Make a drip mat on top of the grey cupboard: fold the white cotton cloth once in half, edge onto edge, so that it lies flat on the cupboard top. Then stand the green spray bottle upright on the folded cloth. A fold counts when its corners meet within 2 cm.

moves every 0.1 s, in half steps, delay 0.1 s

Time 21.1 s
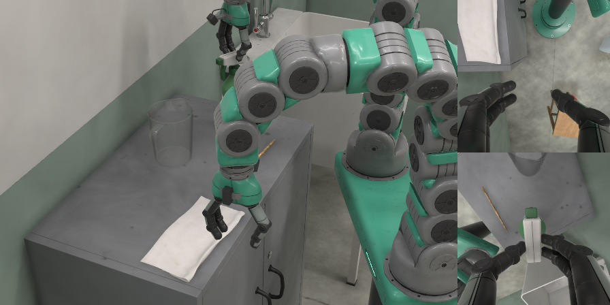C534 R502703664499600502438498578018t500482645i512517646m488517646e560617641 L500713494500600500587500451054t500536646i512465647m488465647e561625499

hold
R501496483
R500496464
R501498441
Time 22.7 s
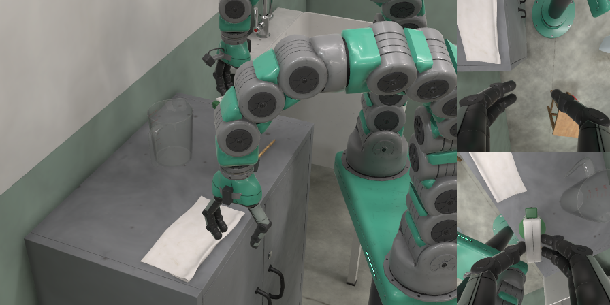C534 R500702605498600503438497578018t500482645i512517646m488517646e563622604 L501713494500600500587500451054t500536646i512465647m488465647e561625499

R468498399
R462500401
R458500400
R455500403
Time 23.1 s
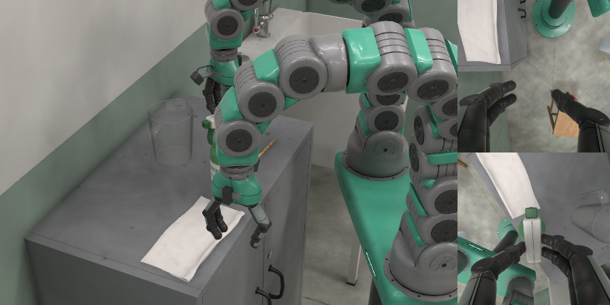C534 R494702584499600503438497578018t500482645i512517646m488517646e556625594 L501713494500600500587500451054t500536646i512465647m488465647e561625499

R451500407
R451498407m500481492
R450502409
R458508421
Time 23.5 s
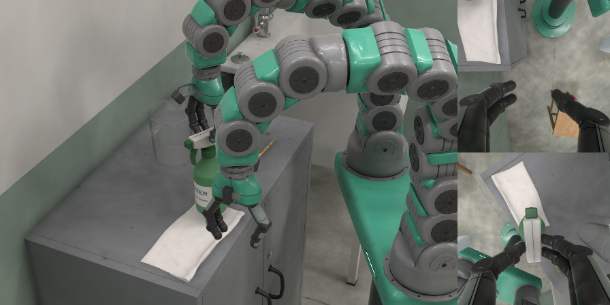C534 R484702564499600503438497578018t500482645i512517646m488517646e542631587 L500713494500600500587500451054t500536646i512465647m488465647e561625499

R464520438
R476528462
R487528481
R494526496
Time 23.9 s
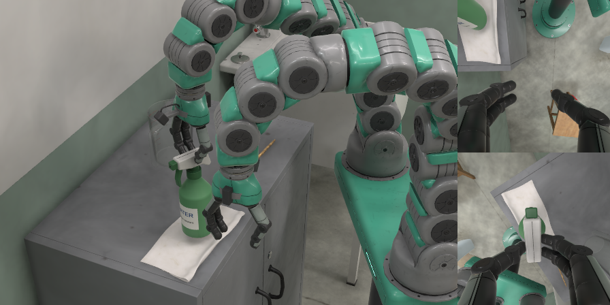C534 R478706550499600503438497578018t500482645i512517646m488517646e530637584 L500713494500600500587500451054t500536646i512465647m488465647e561625499

R496520499
hold
hold
R500504500t500517493i500486495m500485494
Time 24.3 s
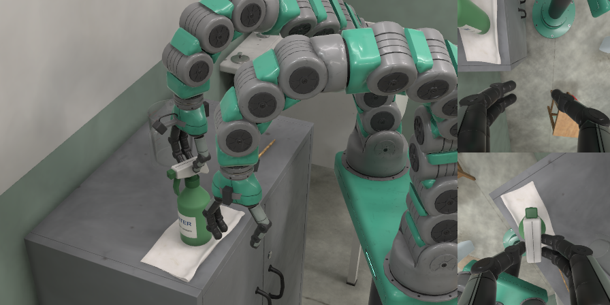C534 R477710550499600502438497578018t500482645i512517646m488517646e530639583 L500713494500600500587500451054t500536646i512465647m488465647e561625499

Rt500506498i500495498m500495498
Rt500499500i500501500m500501500
Rt500499500m500501500
Rt500498500i500502500m500502500
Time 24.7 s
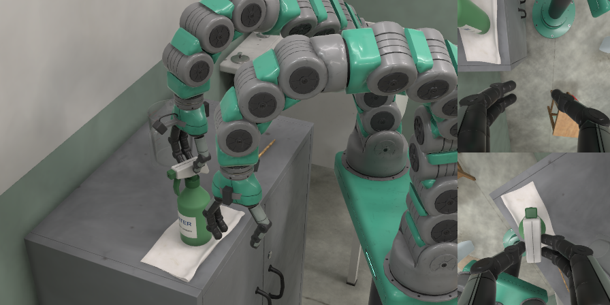C534 R477710549498600502438497578020t500480645i512517646m488517646e531639583 L501713494500600500587500451054t500536646i512465647m488465647e561625499

Rt500498500i500502500m500502500
Rt500494500i500507500m500507500
Rt500492500i500508500m500508500
Rt500494500
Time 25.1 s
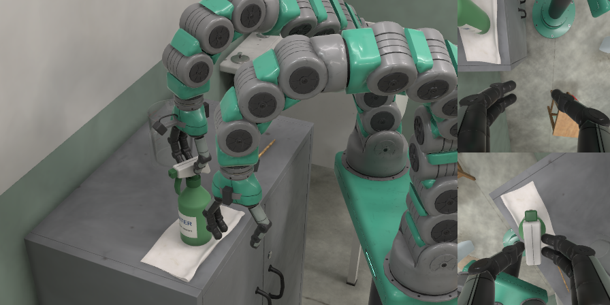C534 R477710550498600502438498578026t500477645i512520646m488520647e531639582 L501713494500600500587500451054t500536646i512465647m488465647e561625499

Rt500498500
R501496502t500498500i500503500m500503500
R500482500t500493500i500508500m500508500
R500462500t500487500i500513500m500513500
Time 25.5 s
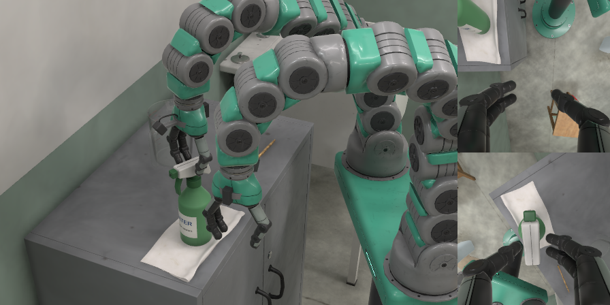C534 R477710550499600502438498578038t500472645i512527646m488527647e531639583 L501713494500600500587500451054t500536646i512465647m488465647e561625499

R502438499499500503500t500483500i500517500m500517500
R505424503497500505500t500485500i500515500m500516500
R518422511497500503500
R534426520m500505500
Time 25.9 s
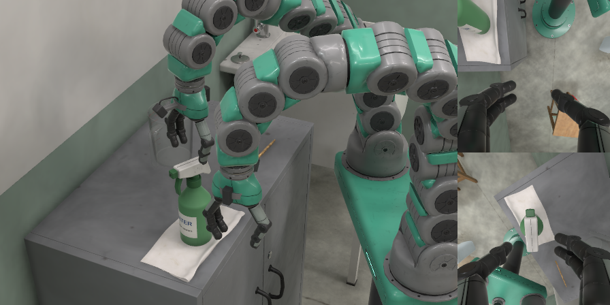C534 R477699550496600501438497578070t500456645i512543647m488543647e530635586 L500713494500600500587500451054t500536646i512465647m488465647e561625499

R549440532
R560454541
R566462545i500501500
R562470545503500497500
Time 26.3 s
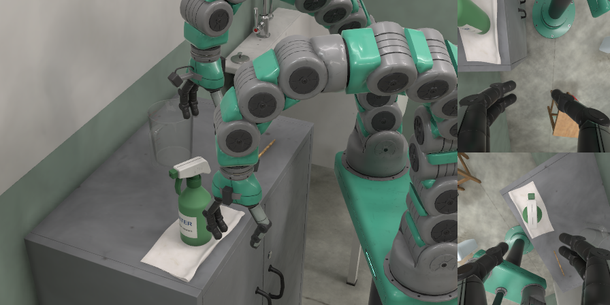C534 R487686556495600500438498578079t500451645i512547646m488548647e541626590 L501713494500600500587500451054t500536646i512465647m488465647e561625499

R550474534
R536482524503500497500
R519490513
hold
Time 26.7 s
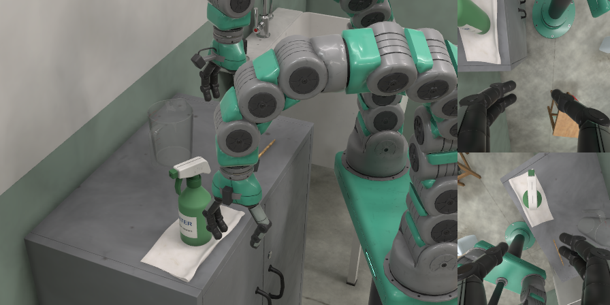C534 R497681563496600500438498578079t500451645i512548646m488548647e553620592 L501713494500600500587500451054t500536646i512465647m488465647e561625499

hold
hold
hold
hold
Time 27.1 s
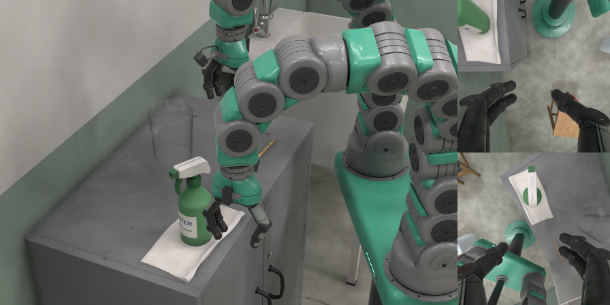C534 R498680564497600501438497578079t500451645i512548646m488548647e554620592 L501713494500600500587500451054t500536646i512465647m488465647e561625499

hold
hold
hold
hold
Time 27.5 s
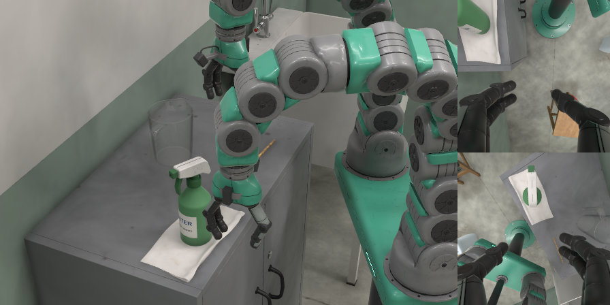C534 R498680564497600501438497578079t500451645i512548646m488548647e554620592 L501713494500600500587500451054t500536646i512465647m488465647e561625499

hold
hold
hold
hold
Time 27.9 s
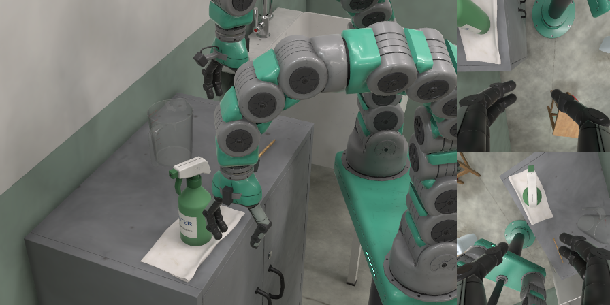C534 R498680564497600501438497578079t500451645i512548646m488548647e554620592 L501713494500600500587500451054t500536646i512465647m488465647e561625499

done
